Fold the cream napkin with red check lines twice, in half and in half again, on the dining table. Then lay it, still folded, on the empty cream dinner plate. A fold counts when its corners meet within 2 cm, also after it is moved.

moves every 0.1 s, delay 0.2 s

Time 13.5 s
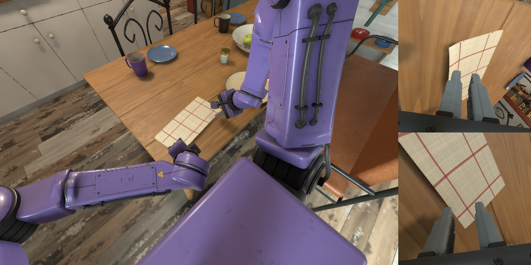C557 R515631364463583543465445576031e526508310 L482625316482574565438440551014e412576256

R466492501485530497509e568505523 L452462483488497496500
R465493502485529497500e547513531 L452464483488497496500
R463496499482530498510e516517531 L449464483488497496500e471483464
R461499497481531497500e494517531 L447464482487497495500e475483464
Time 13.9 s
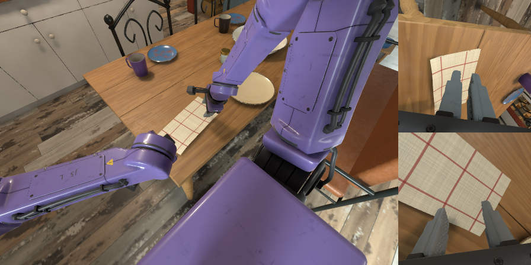C557 R504628363481592535496464593048e538506308 L466611310485584553433452556014e398569246

R461501496481532497500e482518530 L447466483487496495500e479483466
R466504497482531497500e478519527 L455470485487496495500e485483471
R472506497483529498500e478518524 L463475488488497496500e490484478
R478510498486523499500e481517520 L472481491490498497500e494487484
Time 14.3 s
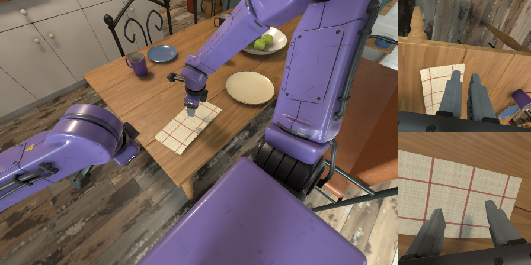C557 R491627363494598519530483594058e540511319 L449599304488591539428465560014e389563233

R483513499490516499500 L478485493493498498500e496491489
R489513499494509500500 L485491496496498499500e498494493
R494508500498504500500 L492495498
L497499499499500500500
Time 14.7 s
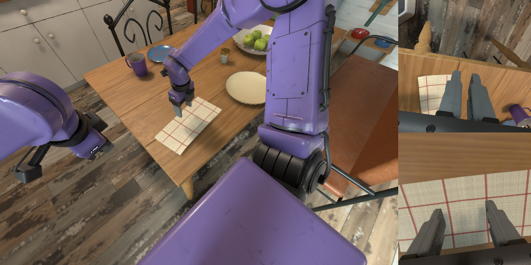C557 R482630362500600502557499582058e533518327 L437591300491596528425475562014e386559226

hold
hold
R502501499500500500500 L500500500500500499510
R508506494500501500500 L500502502502500496500
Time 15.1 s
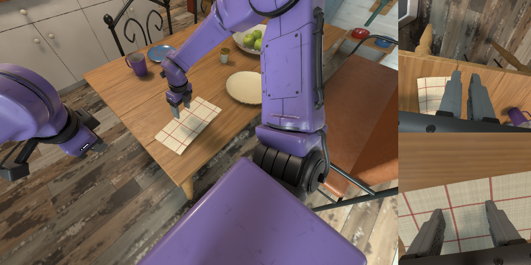C557 R480632362500600500560500580058e531519328 L435590300491596526425477562014e385558225

R515513490500502500500 L500505504504500493520
R518517488 L500511506505501490500
R515517489 L499516508505501489508
R512516492 L498520510505502489500e494535493
